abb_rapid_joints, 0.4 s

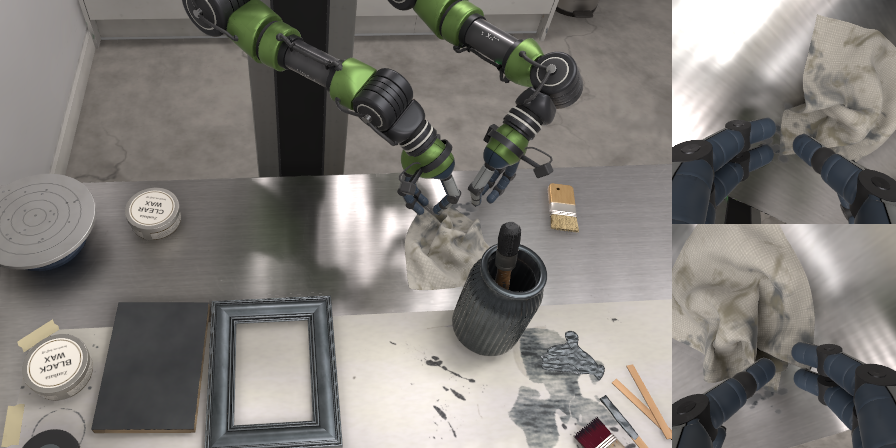R joints -49 10 81 13 -40 163, 430 214 56, 10 17 -98, -49 -85 -20, 13, tips 0 -15 145, 12 14 146, -12 14 146. L joints 34 -9 104 -128 90 -84, 420 312 67, 12 -16 -98, 60 -77 21, 13, tips 0 16 145, 12 -15 147, -12 -15 147. Torso joints 816. Camera 1099 -40 929, -59 8 -81, 8 100 4
T_ROB_R: MoveAbsJ [-49.0,9.8,80.9,13.4,-40.2,162.7], vmax, fine, tool0;
T_ROB_R: g_MoveTo 12.8;
T_ROB_R: Set_thumb [0.0,-15.4,144.9];
T_ROB_R: Set_index [11.5,14.4,146.5];
T_ROB_R: Set_middle [-11.5,14.4,146.5];
T_ROB_L: MoveAbsJ [34.1,-9.0,103.6,-128.3,89.7,-83.8], vmax, fine, tool0;
T_ROB_L: g_MoveTo 13.4;
T_ROB_L: Set_thumb [0.0,15.6,145.5];
T_ROB_L: Set_index [11.5,-14.8,146.6];
T_ROB_L: Set_middle [-11.5,-14.9,146.6];
Set_torso [815.7];

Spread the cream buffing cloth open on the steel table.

T_ROB_R: MoveAbsJ [-49.1,11.5,72.5,15.4,-33.7,160.1], vmax, fine, tool0;
T_ROB_R: g_MoveTo 13.2;
T_ROB_R: Set_index [11.5,14.7,146.4];
T_ROB_R: Set_middle [-11.5,14.7,146.4];
T_ROB_L: g_MoveTo 14.3;
T_ROB_L: Set_thumb [0.0,15.8,144.9];
T_ROB_L: Set_index [11.5,-15.1,146.7];
T_ROB_L: Set_middle [-11.5,-15.3,146.6];
